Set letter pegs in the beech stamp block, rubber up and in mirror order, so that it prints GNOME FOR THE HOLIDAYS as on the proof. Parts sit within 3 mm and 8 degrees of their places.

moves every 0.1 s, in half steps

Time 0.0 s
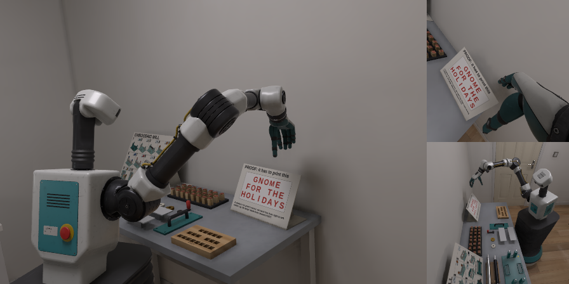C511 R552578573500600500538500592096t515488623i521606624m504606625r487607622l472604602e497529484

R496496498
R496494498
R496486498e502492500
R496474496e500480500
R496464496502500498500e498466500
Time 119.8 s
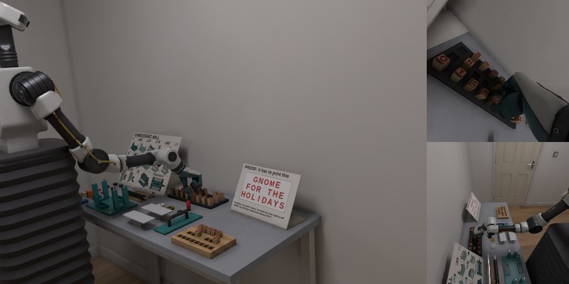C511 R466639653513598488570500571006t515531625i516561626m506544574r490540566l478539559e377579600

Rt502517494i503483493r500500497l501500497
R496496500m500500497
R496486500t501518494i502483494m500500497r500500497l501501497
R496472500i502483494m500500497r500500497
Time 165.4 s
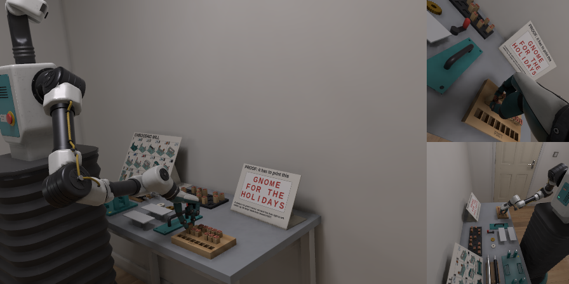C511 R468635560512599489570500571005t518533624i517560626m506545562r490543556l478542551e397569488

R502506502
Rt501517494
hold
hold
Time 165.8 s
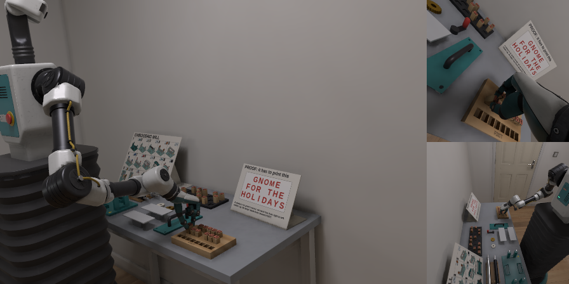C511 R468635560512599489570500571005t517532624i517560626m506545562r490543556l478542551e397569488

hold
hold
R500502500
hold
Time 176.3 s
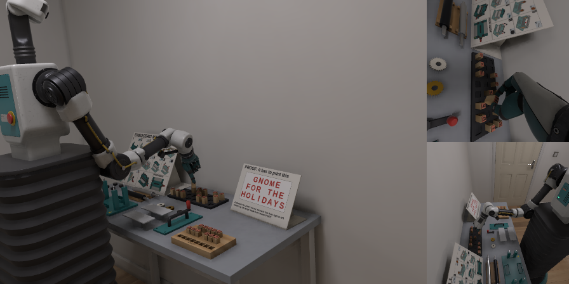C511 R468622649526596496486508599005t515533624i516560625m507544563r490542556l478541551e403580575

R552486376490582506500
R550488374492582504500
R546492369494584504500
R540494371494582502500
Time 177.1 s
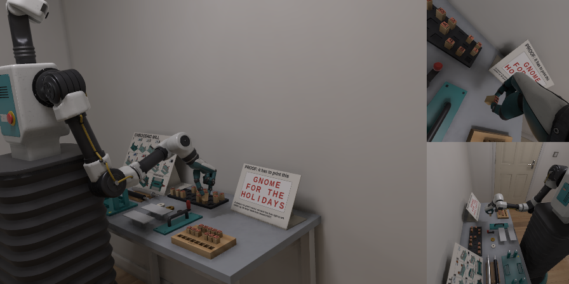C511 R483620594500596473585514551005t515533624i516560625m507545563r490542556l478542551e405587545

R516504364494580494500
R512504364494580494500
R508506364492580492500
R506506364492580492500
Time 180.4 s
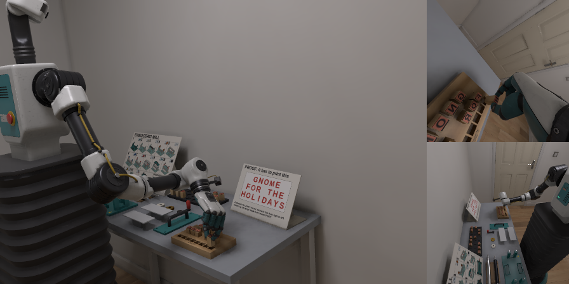C511 R487633529476594476571500430005t515533624i516560625m507545563r490542556l478542551e417576509

R498508510
R498510508
R498508500
R498506494
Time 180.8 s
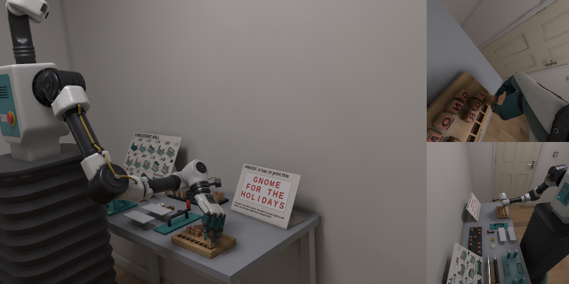C511 R487635530476594476571500430005t515533624i516560625m507545563r490542556l478542551e416577510

R498506494
hold
R498500500
hold
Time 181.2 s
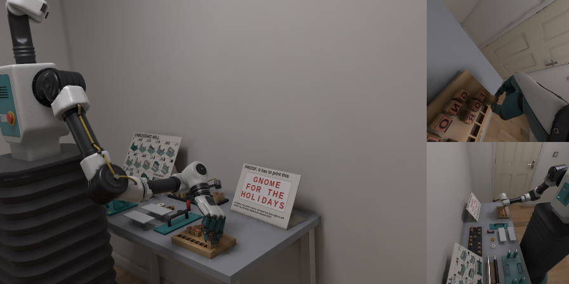C511 R487636529476594476571500430005t515533624i516560625m507545563r490542556l478542551e416577510

hold
hold
R498504502
R498510504
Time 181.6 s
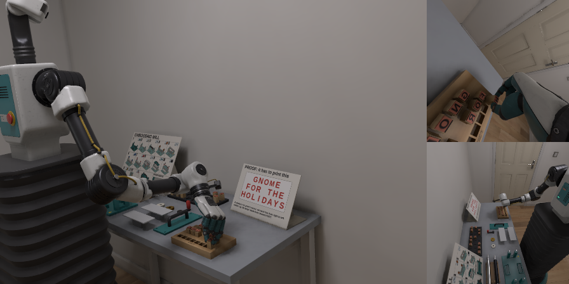C511 R487637529476594476571500430005t515533624i516560625m507545563r490542556l478542551e416577510

R498514504
R498512504t502512496i502490497r500501500
R498506502t500504499i500497499r500501500
Rt500499500i500501500r500499500
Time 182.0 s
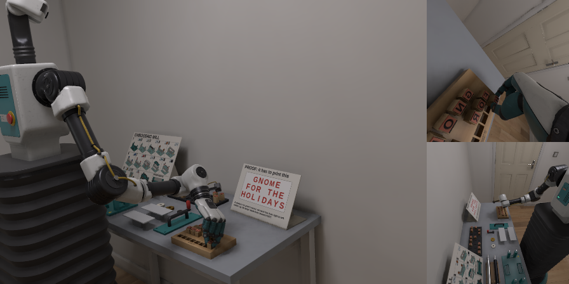C511 R487639529476594476571500430006t515532624i515561625m507545563r490543556l478542551e415578512

Rt500497500i500503500r500499500
Rt500497500
hold
Rt500498500i499502500m500500502r500499502l500499501
Rm500499506r500499506l501498505
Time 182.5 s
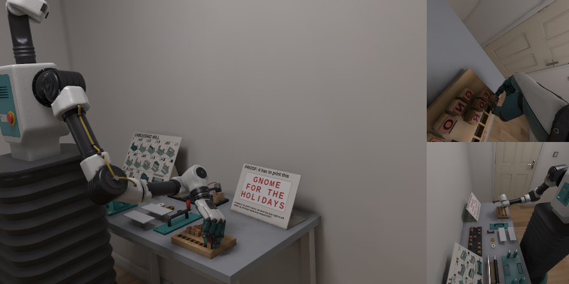C511 R487639529476594476571500430011t515529624i515564625m507545563r490542556l478542551e415578512

R500494502t500498500i499502500m499500505l500499504
R500488502i500501500m500498505l501498504
R500478502m500498504r500500502l501499504
R498470502m500499504r500500502l501499504
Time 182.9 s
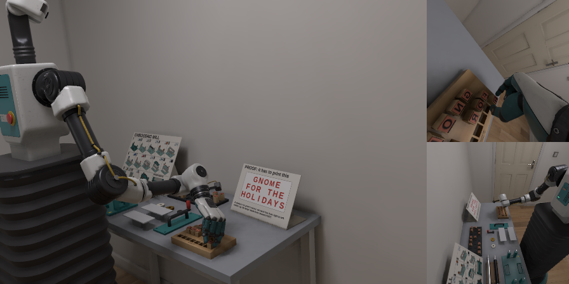C511 R487637529476594476571500430012t515527624i515566625m507542570r490541562l479539556e415578511

R498468504500498500500m499501504r500499504l500500503
R499468520500494500500t501504500i501496500r500500502l500500501
R501468544504486498500t500502501i500498501r500500502l500500501
R501470582510476496500t501504499i501495499m500501500r500501500l501500500
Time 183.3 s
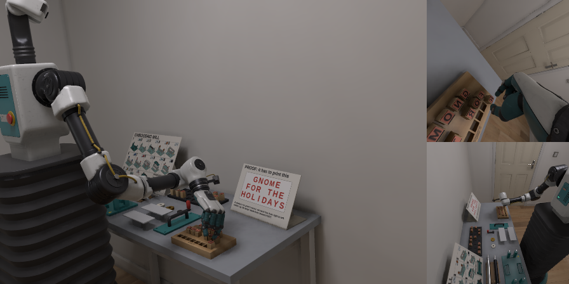C511 R487632532478595476574501433009t515529624i516564626m506543574r490540565l479539559e416577510

R501474610512466496500t500499501i499500500m500501501r500500501
R500478632516460499500t500499500
R500482638516458499500
R500486640518458499500
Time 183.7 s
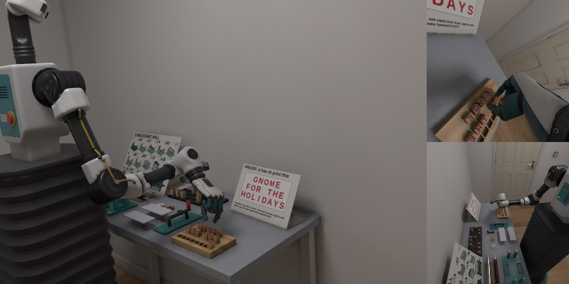C511 R487628556484597481588505453010t515529624i515564626m506544574r490540566l479539559e411583524

R500490638518458499500
R498490638518456501500
R496492638516456501500
R492494638516456501500
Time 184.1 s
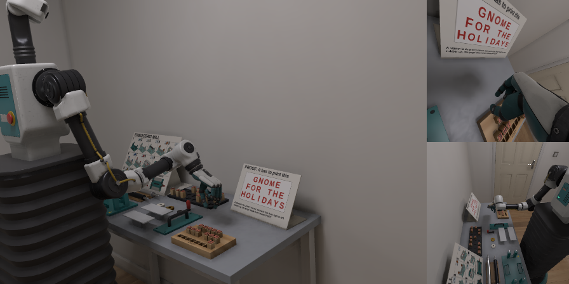C511 R487626583489599488598509481010t515529624i515565626m506544574r490540566l479539559e408586541

R488496640518456501500
R486498638518458501500
R482498637518458501500
R480500635516458499500
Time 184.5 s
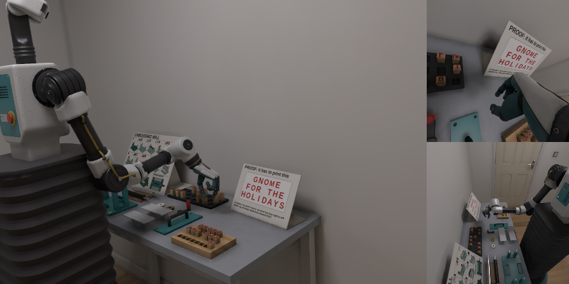C511 R485626610490599495599510511010t515529624i515565626m506544574r490540566l479539559e405585558

R476502637518456499500
R474504633518456501500
R472504635518456501500
R470506633518458501500
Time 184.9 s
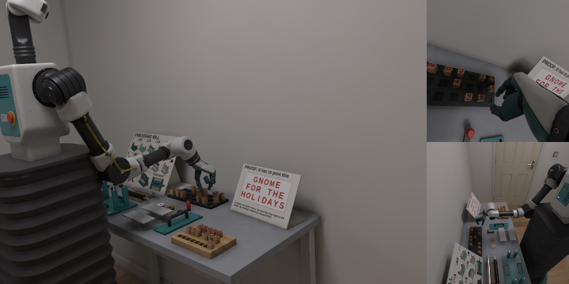C511 R481627637491599503591507541010t515529624i515565626m506544574r490540566l479539559e404581571

R468510633518458501500
R468512629518460503500
R470516623518462503500
R477518597514470502500
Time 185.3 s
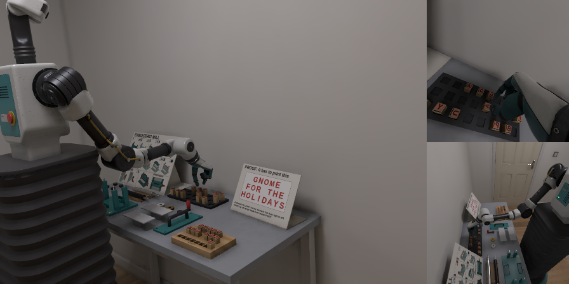C511 R475630663487599511576502565010t515529624i515565626m506544574r490540566l479539559e407573585

R484522564510480502500
R491520530
R494516508
R496508498502500500500
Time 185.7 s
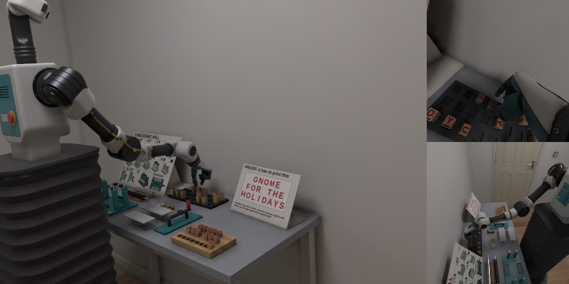C511 R473634672485598514570500571010t515529624i515565626m506544574r490540566l479539559e411567591

hold
hold
hold
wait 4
R496496498
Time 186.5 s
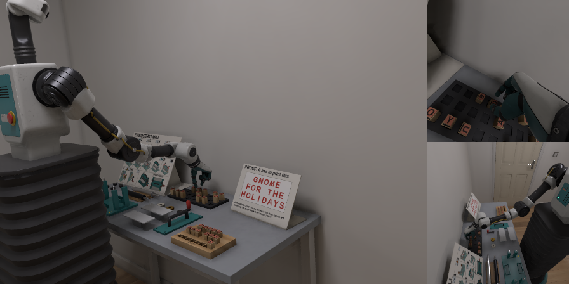C511 R473634672485598515570500572010t515529624i515565626m506544574r490540566l479539559e411567590

hold
hold
hold
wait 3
R500506498
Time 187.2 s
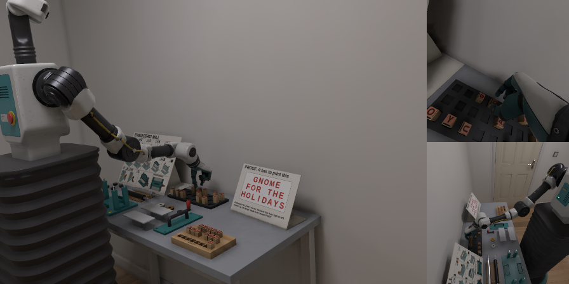C511 R472634672485598515570500572010t515529624i515565626m506544574r490540566l479539559e411568590

R500516498
R500522496
R498518500
R498512500
